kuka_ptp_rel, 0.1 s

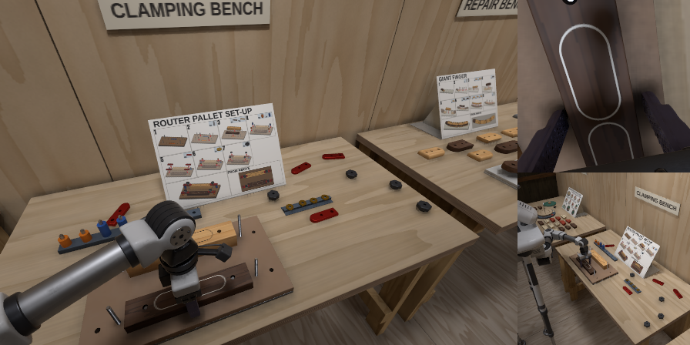R joints -71 90 88 135 89 91 24, 578 21 41, 1 0 -100, -100 -4 -1, 74. Torso joints 555. Base. Head -18 36. Camera 253 -28 583, 77 -26 -58, -32 -95 0

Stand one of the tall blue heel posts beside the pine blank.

PTP_REL {A1 0.02, A2 0.38, A3 -0.81, A4 -0.03, A5 -0.84, A6 0.30, A7 -0.01}
